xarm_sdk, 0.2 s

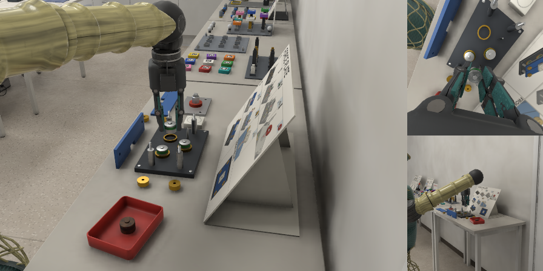R 746 26 945, 1 0 -100, 100 10 1, 27. Base. Camera 822 -769 1358, 1 87 -50, 100 0 1
arm.set_servo_cartesian([746.4, 25.8, 944.5, 179.5, 0.0, 95.5])
arm.set_gripper_position(205)
base.move(0.0, 0.0, 0.0)

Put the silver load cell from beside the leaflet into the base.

arm.set_servo_cartesian([740.4, 79.5, 942.5, 179.4, -0.2, 83.1])
arm.set_gripper_position(156)
base.move(-0.1, 0.1, 0.0)
